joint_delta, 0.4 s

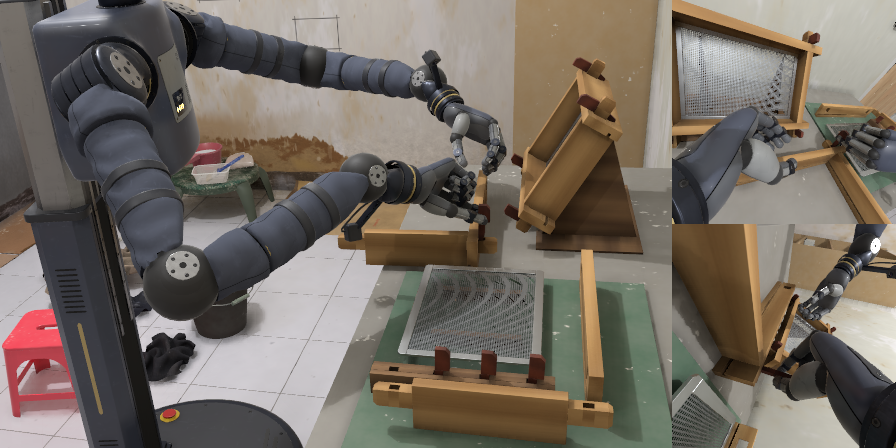R joints 32 46 -42 111 36 -35 -48, 616 -167 913, 86 -11 -50, 16 99 5, 0, tips 16 37 125, 16 55 126, 7 45 64, -10 42 57, -21 41 53. L joints 63 34 -70 82 -85 32 -145, 631 11 939, -17 -80 -57, -98 21 0, 24, tips 15 -28 124, 21 -67 125, 4 -67 125, -13 -67 122, -28 -69 109. Torso joints 663. Camera 472 -1287 1413, -7 91 -41, 100 4 -8

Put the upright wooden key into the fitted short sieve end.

R495497499497495505500500t500508497i501491497m500500500r500499500l501500500 L500500500500500501500499t500500500i500500500m500500500r500500500l500500500
